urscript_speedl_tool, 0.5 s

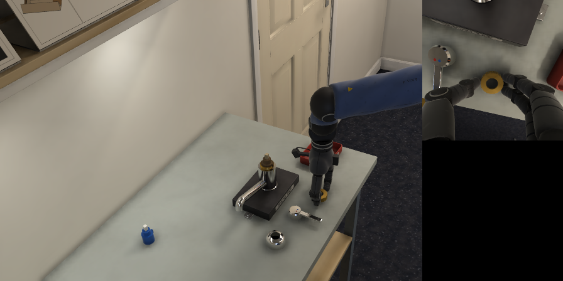R 231 1014 1043, 0 100 0, 39 0 92, 44, tips 0 -37 177, 15 30 178, -15 30 178. Camera 1896, -6 60 80, 99 10 0

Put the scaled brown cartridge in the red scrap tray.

speedl(in_tool([0.012, -0.004, -0.077, 0.00, 0.00, 0.12]), a=5)
rq_move(159)
set_thumb([0.000, -0.005, 0.000])
set_index([0.000, 0.016, 0.000])
set_middle([0.000, 0.016, 0.000])
